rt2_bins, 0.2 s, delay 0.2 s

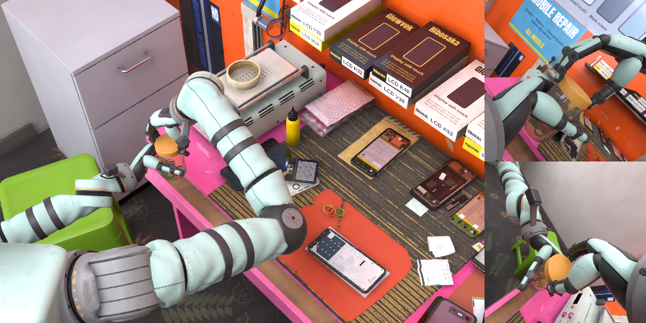R 505 -221 180, 1 0 -100, 44 90 0, 50, tips 14 7 105, 19 69 105, 4 69 105. L 507 -246 142, 1 -100 2, -100 -1 3, 52, tips 13 9 104, 18 -61 105, 4 -51 106. Camera -422 -506 1262, 63 9 -77, 7 -100 -6

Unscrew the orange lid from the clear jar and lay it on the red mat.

0 128 128 128 128 128 128 146 128 128 128 128 128 128 128 128 128 128 128 128 128 128 128 209 129 119 126 128 133 125 128 133 125
